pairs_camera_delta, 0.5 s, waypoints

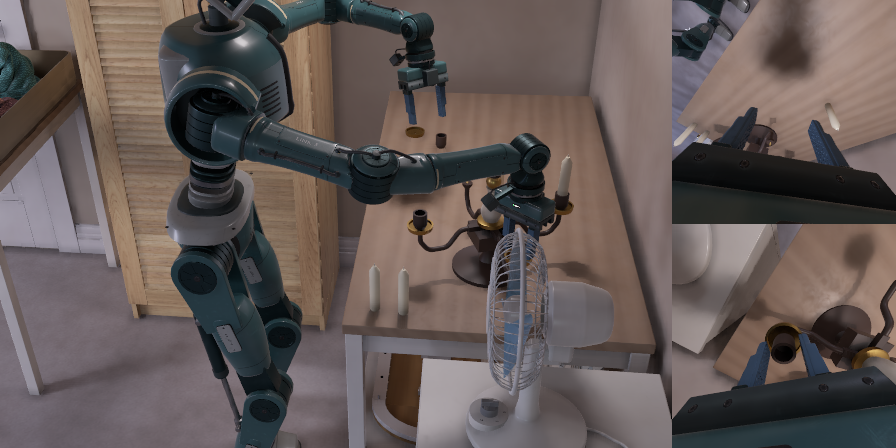R 361 46 1677, 3 84 54, -68 -38 63, 42. L 219 -260 2041, 15 93 33, 88 -27 38, 72. Base. Camera 1940, -3 -84 -54

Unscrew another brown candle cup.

R: grip=-7 | base forward=+0 left=+0 turn_left=+0.0
